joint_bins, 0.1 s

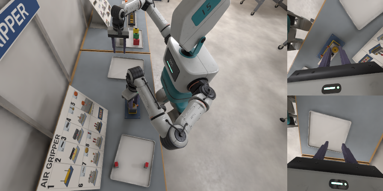R joints 134 52 -115 104 -63 94 -33, 419 -266 1029, 0 0 -100, 99 -17 0, 58. L joints 99 40 -79 112 103 -103 -161, 396 151 975, 0 1 -100, 82 57 0, 32. Torso joints 295. Base. Camera 499 542 1676, -21 -52 -83, -97 22 10

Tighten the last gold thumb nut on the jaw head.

128 128 128 128 128 128 128 115 128 128 128 128 128 128 128 79 128 128 128 128
